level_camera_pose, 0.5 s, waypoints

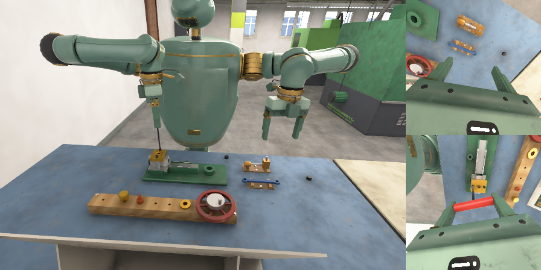R -150 263 614, 2 100 -1, 25 -1 -97, 79. L 249 285 552, 0 100 0, 100 0 10, 90. Base. Camera 473, 1 46 89, 100 -2 0
R463566403502600499525499403079 L562571388500600500600500510090 B500500500

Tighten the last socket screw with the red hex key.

R463566404499600498418499443070 L562571388501600500599499511090
